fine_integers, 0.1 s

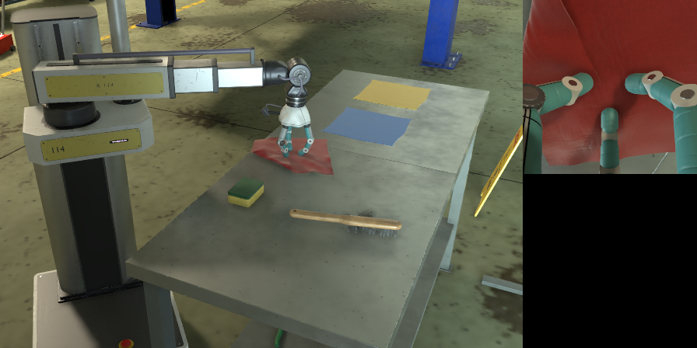R 193 621 16, 2 -4 -100, -44 90 -5, 37, tips 0 -27 147, 23 13 146, -23 13 146. Camera 1637 34 792, -83 28 -48, 32 95 0
19314,62134,1560,-7122,30473,-753,3688,0,-2689,14678,2258,1321,14622,-2274,1316,14632

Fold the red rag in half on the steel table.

19358,62219,1581,-7114,30486,-843,4070,0,-2637,14701,2555,1508,14809,-2461,1419,14757
